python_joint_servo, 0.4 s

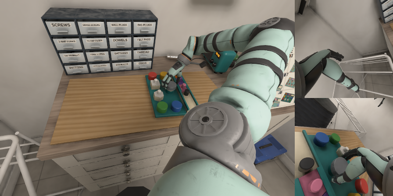R joints 62 115 -94 85 -45 82 44, 295 -560 72, -1 1 -100, 35 94 0, 62, tips 14 2 105, 21 77 105, 5 77 105. L joints 114 75 -68 105 125 -108 91, 481 201 369, 0 0 -100, -100 0 0, 81, tips 13 10 103, 18 -89 104, 3 -90 105. Torso joints 272. Base. Head -52 42. Camera 94 -67 491, 39 -58 -71, -78 -62 7
right.servo_j([1.077, 2.010, -1.633, 1.484, -0.788, 1.433, 0.770])
right.gripper.move(0.062)
right.move_thumb(0.014, 0.002, 0.105)
right.move_index(0.021, 0.077, 0.105)
right.move_middle(0.005, 0.077, 0.105)
left.servo_j([1.998, 1.315, -1.183, 1.831, 2.187, -1.890, 1.593])
left.gripper.move(0.081)
left.move_thumb(0.013, 0.010, 0.103)
left.move_index(0.018, -0.089, 0.104)
left.move_middle(0.003, -0.090, 0.105)
torso.move(0.272)
base.move(0.000, 0.000, 0.000)
head.move(-0.899, 0.738)

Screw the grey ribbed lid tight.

right.servo_j([1.076, 1.988, -1.620, 1.460, -0.838, 1.492, 0.697])
right.gripper.move(0.066)
right.move_thumb(0.013, -0.001, 0.105)
right.move_index(0.020, 0.079, 0.105)
right.move_middle(0.005, 0.079, 0.105)
left.servo_j([1.998, 1.315, -1.183, 1.830, 2.187, -1.890, 1.593])
head.move(-0.897, 0.737)
